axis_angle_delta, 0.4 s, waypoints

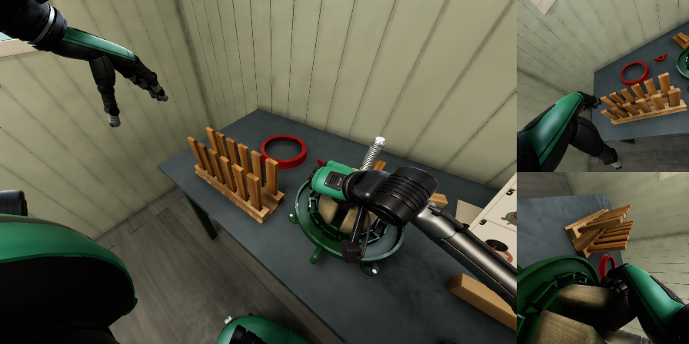R 481 -3 147, 56 -18 -81, 28 96 -3, 49, tips 15 8 125, 22 71 125, 4 74 126, -13 75 122, -27 74 109. L 379 402 375, 0 0 -100, -100 0 0, 96, tips 15 12 123, 21 -106 124, 4 -106 125, -13 -107 122, -28 -104 102. Base. Camera 156 35 516, 64 32 -70, 39 -92 -7

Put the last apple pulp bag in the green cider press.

right position: 0.0 0.0 -0.3; rotation: -0.77 -0.53 0.36 0.2; gripper: 3.7; thumb: 0.0 -0.1 0.0; index: 0.0 0.1 0.0; middle: 0.0 0.1 0.0; ring: 0.0 0.1 0.0; little: 0.0 0.1 0.0
left position: -0.1 0.0 0.0
base: 0.0 0.0 0.0
